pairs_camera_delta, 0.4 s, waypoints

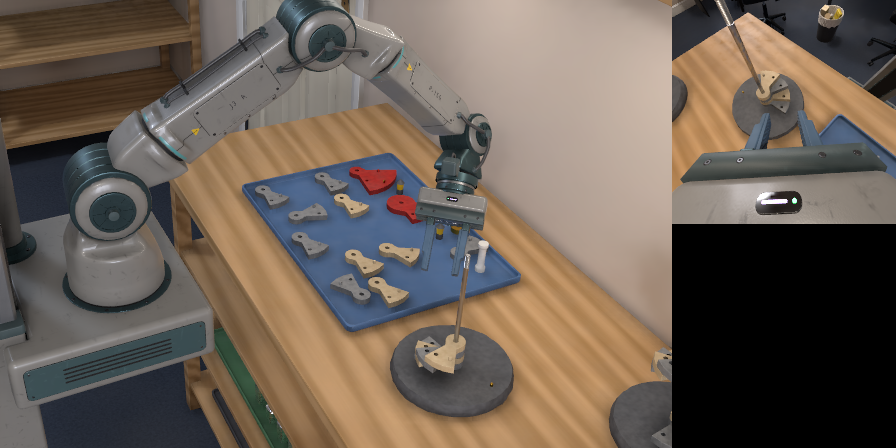R 169 68 1492, -21 96 -18, -97 -17 19, 38. Base. Camera 1024, 3 -83 -56

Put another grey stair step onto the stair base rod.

position x=-62 y=-43 z=+49 rotation rx=+0.4 ry=-8.9 rz=-6.2 | base forward=+0 left=+0 turn_left=+0.0
